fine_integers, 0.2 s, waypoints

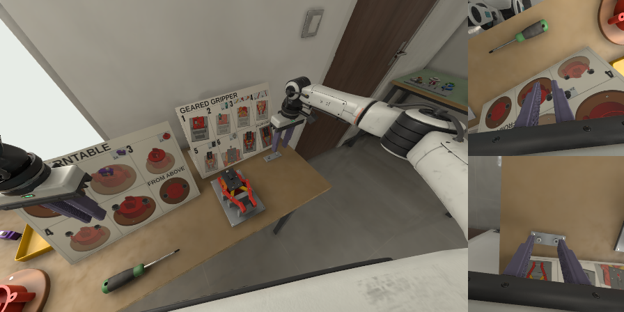R 589 -295 81, 0 0 -100, -30 95 0, 46. L 356 312 171, 0 0 -100, -3 100 0, 21. Base. Head -10 49. Camera 147 -14 568, 65 -12 -75, -17 -98 0
58940,-29514,8067,4761,-31026,-71,4593,35562,31189,17068,522,-31387,68,2104,0,0,0,-1754,8484

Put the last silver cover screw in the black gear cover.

59391,-30894,8029,4772,-31084,-6,4593,35563,31189,17066,520,-31384,67,2104,2,-3,-3,-1746,8484
